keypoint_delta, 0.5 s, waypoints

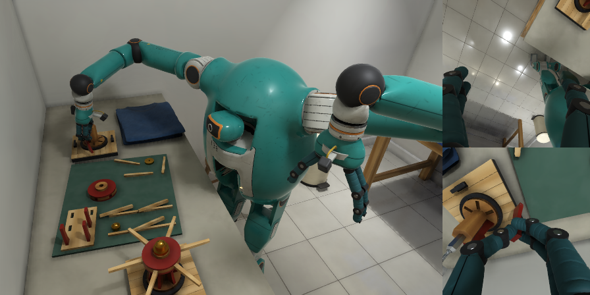R -493 663 1004, -17 98 14, -4 13 -99, 0, tips 0 -7 145, 12 1 144, -12 9 147. L 230 425 462, 0 100 0, -75 0 66, 126, tips 0 75 145, 12 -74 147, -12 -74 147. Base. Camera 792, 2 57 82, 100 -4 0

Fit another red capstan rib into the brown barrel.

R500503544495495513481494516t500511495i500497498m500485493 L499501499501500501501500501 B500500500
